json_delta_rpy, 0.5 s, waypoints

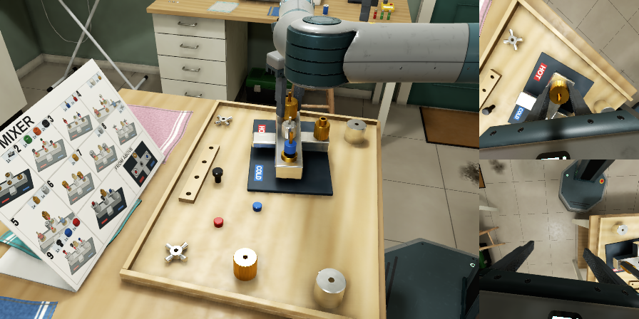R 476 -215 264, 0 0 -100, 0 100 0, 128. L 584 145 98, 0 0 -100, -52 -85 0, 45. Base. Camera 300 1063 687, 33 -71 -63, -91 -42 0

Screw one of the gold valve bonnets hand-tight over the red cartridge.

{"right": {"position": {"x": -0.2, "y": 0.0, "z": -0.1}}, "left": {"position": {"x": -0.3, "y": 0.3, "z": -0.9}, "rotation": {"roll": 0.1, "pitch": -0.3, "yaw": 50.2}, "grip": 0.49}}
